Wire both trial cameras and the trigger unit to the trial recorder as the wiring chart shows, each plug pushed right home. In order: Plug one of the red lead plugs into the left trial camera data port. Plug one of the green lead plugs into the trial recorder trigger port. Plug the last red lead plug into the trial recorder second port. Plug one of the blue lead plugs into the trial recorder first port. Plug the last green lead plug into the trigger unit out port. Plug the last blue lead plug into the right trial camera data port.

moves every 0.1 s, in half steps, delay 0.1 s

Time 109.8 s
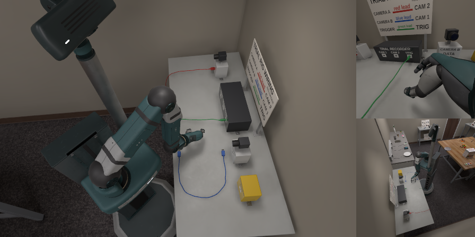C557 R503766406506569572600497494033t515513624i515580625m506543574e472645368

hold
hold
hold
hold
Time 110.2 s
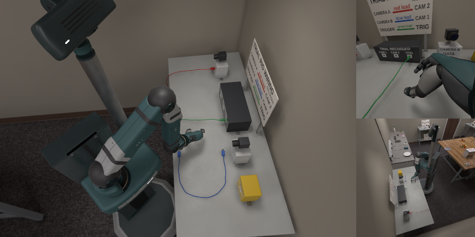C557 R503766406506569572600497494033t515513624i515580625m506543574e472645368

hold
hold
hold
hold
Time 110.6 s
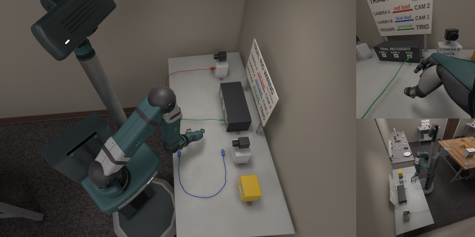C557 R503766406506569572600497494033t515513624i515580625m506543574e472645368

hold
hold
hold
hold
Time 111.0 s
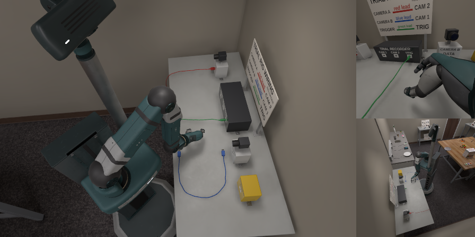C557 R503766406506569572600497494033t515513624i515580625m506543574e472645368

hold
hold
hold
hold
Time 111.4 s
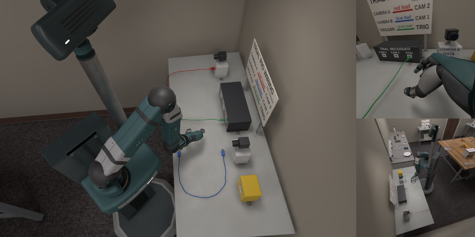C557 R503766406506569572600497494033t515513624i515580625m506543574e472645368

hold
hold
hold
hold
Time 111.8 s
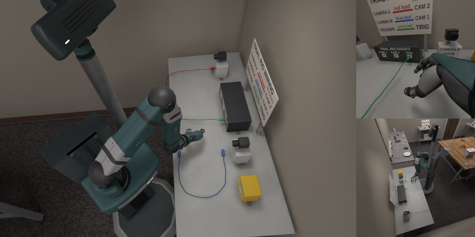C557 R503766406506569572600497494033t515513624i515580625m506543574e472645368

hold
hold
hold
hold
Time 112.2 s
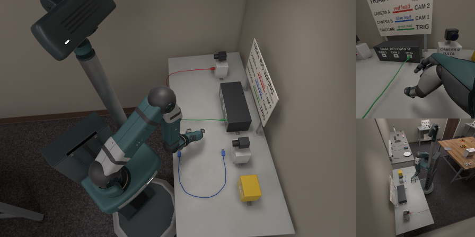C557 R503766406506569572600497494033t515513624i515580625m506543574e472645368

hold
hold
hold
hold
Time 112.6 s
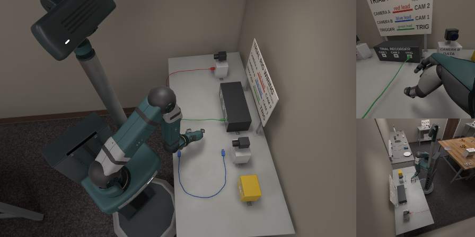C557 R503766406506569572600497494033t515513624i515580625m506543574e472645368

hold
hold
hold
hold
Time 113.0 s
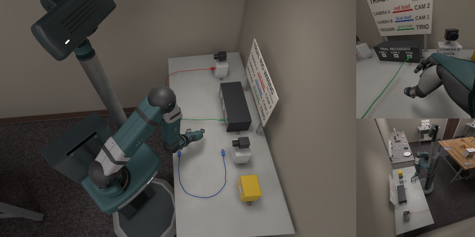C557 R503766406506569572600497494033t515513624i515580625m506543574e472645368

hold
hold
hold
hold
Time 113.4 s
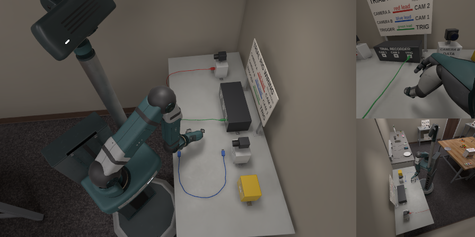C557 R503766406506569572600497494033t515513624i515580625m506543574e472645368

hold
hold
hold
hold
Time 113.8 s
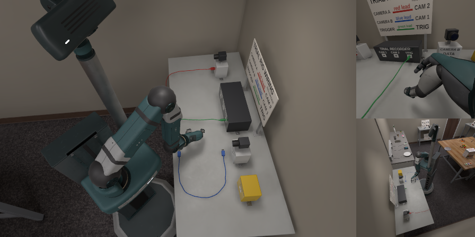C557 R503766406506569572600497494033t515513624i515580625m506543574e472645368

hold
hold
hold
hold
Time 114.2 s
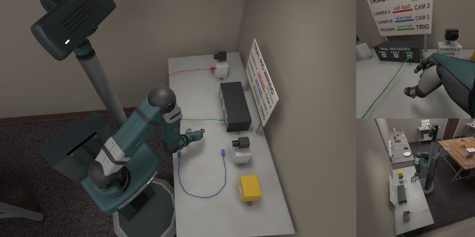C557 R503766406506569572600497494033t515513624i515580625m506543574e472645368

hold
hold
hold
hold
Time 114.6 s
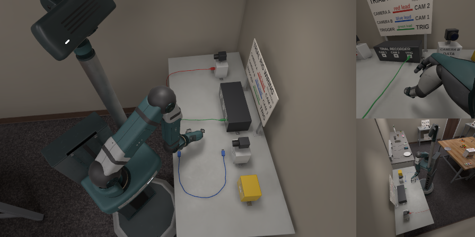C557 R503766406506569572600497494033t515513624i515580625m506543574e472645368

hold
hold
hold
hold
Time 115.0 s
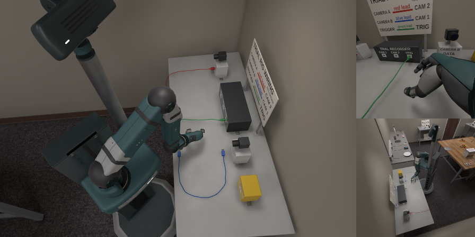C557 R503766406506569572600497494033t515513624i515580625m506543574e472645368

hold
hold
hold
hold
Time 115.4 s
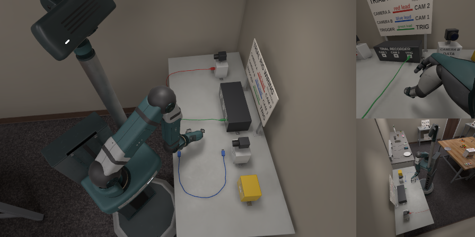C557 R503766406506569572600497494033t515513624i515580625m506543574e472645368

hold
hold
hold
hold
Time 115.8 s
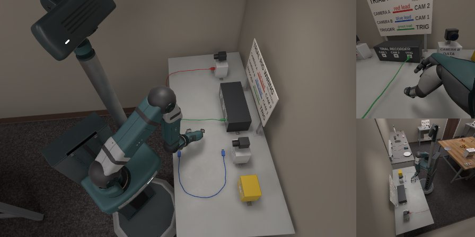C557 R503766406506569572600497494033t515513624i515580625m506543574e472645368

hold
hold
hold
hold
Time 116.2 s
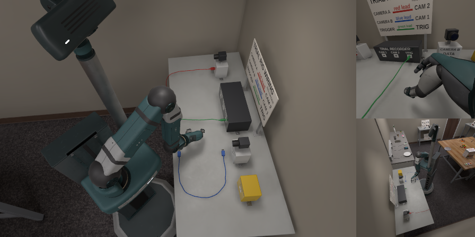C557 R503766406506569572600497494033t515513624i515580625m506543574e472645368

hold
hold
hold
hold
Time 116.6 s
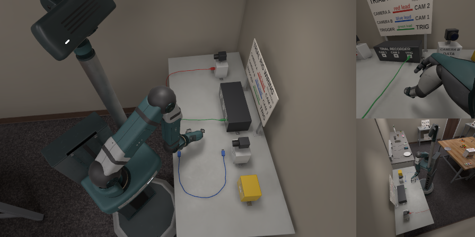C557 R503766406506569572600497494033t515513624i515580625m506543574e472645368

hold
hold
hold
hold
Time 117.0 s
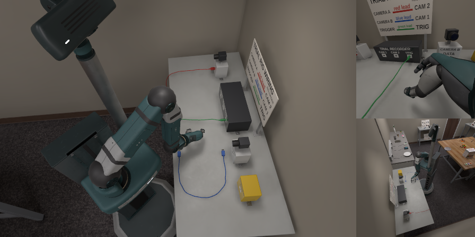C557 R503766406506569572600497494033t515513624i515580625m506543574e472645368

hold
hold
hold
hold
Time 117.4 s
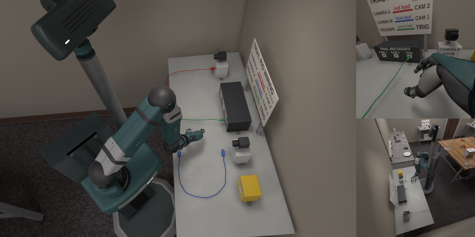C557 R503766406506569572600497494033t515513624i515580625m506543574e472645368

hold
hold
hold
hold
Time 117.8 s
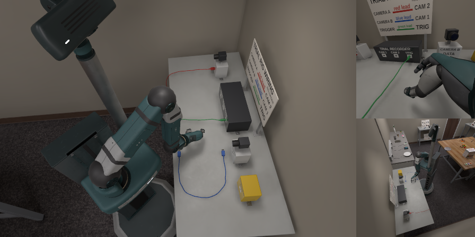C557 R503766406506569572600497494033t515513624i515580625m506543574e472645368

hold
hold
hold
hold
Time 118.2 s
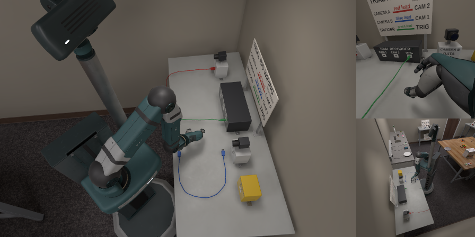C557 R503766406506569572600497494033t515513624i515580625m506543574e472645368

hold
hold
hold
hold
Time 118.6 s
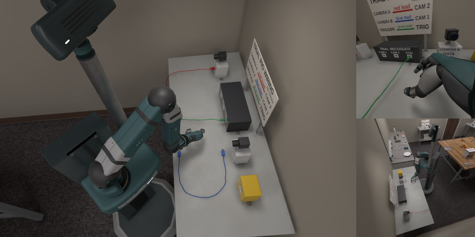C557 R503766406506569572600497494033t515513624i515580625m506543574e472645368

hold
hold
hold
hold
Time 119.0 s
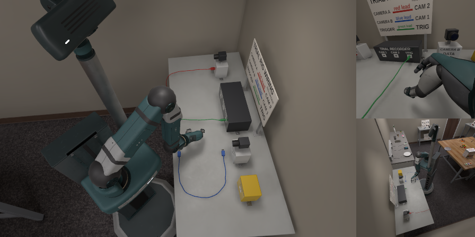C557 R503766406506569572600497494033t515513624i515580625m506543574e472645368

hold
hold
hold
hold
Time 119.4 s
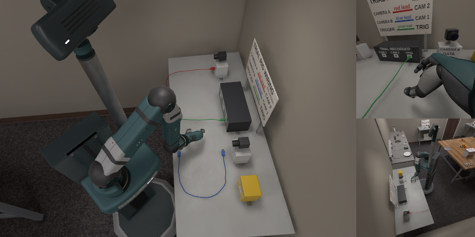C557 R503766406506569572600497494033t515513624i515580625m506543574e472645368

hold
hold
hold
R500504497490496500500
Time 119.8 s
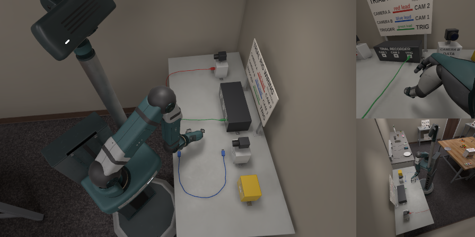C557 R503766406506569572600497494033t515513624i515580625m506543574e472645368

R502510493480492500500
R504512492478490501500
R502510493483492500500
R502506496490494500500
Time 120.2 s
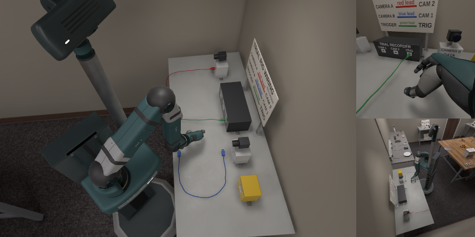C557 R503768405503576565600497499033t515513624i515580625m506543574e471643367

hold
hold
R500500500500500500500
hold
